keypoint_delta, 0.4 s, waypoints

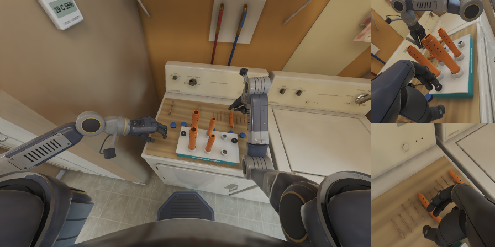R 261 505 455, -43 88 21, 88 36 32, 25, tips 15 27 124, 23 67 125, 6 67 125, -10 40 66, -21 39 60. L -116 464 250, 26 96 9, -90 27 -33, 35, tips 15 -22 125, 24 -72 126, 7 -72 126, -10 -40 66, -21 -39 60. Base. Head 0 55. Camera 1565, 0 82 57, 100 0 0

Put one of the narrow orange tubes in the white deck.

R486539552574540481594516446t500500500i500499500m500500500r500500500l500500500 L500500500496501498504499501t499501500i500499500m500500500r500500500l500499499 B500500500 E499500
